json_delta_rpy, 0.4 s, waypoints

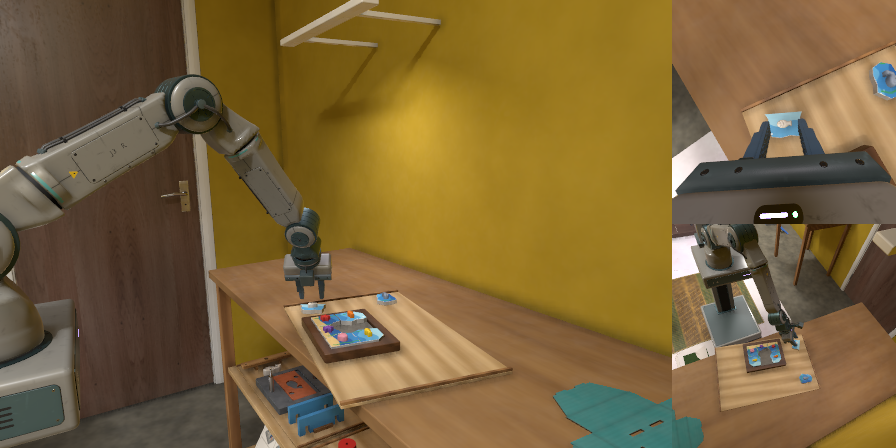R 689 212 58, 28 45 -85, 85 -53 0, 39. Camera 212 -793 423, 48 86 -17, 87 -49 -4

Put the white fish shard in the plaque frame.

{"arm": {"position": {"x": 4.4, "y": 9.3, "z": -18.4}, "rotation": {"roll": -0.1, "pitch": -0.4, "yaw": 0.2}}}
